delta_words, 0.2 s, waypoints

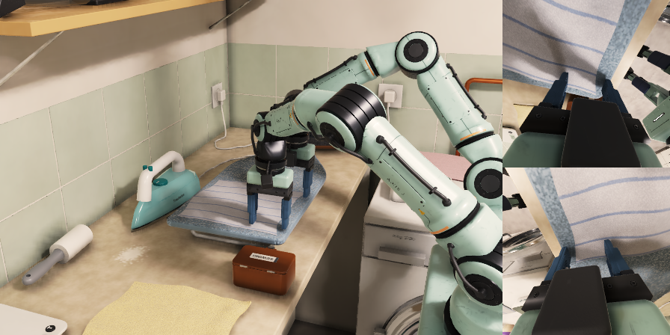R 100 565 1281, -3 100 0, -91 -3 41, 66. L 33 566 1108, -3 100 0, 95 3 -30, 66. Camera 654, 0 37 93, 100 1 0

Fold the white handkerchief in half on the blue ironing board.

R down 8 L down 8 tipaway 0
